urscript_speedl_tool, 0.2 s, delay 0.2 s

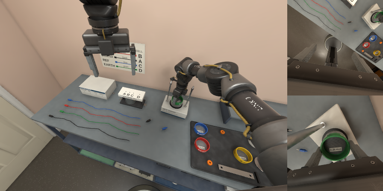R 247 618 563, 0 100 0, 67 0 74, 81. L -94 212 316, 0 100 0, 100 0 9, 110. Base. Camera 742, 0 72 70, 100 0 0

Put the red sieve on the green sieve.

speedl(in_tool([-0.011, -0.034, -0.087, 0.00, 0.00, 0.00]), a=5) # right
rq_move(38) # right
speedl(in_tool([0.000, 0.000, 0.000, 0.00, 0.00, 0.00]), a=5) # left
rq_move(0) # left
set_base([0.000, 0.000, 0.00])
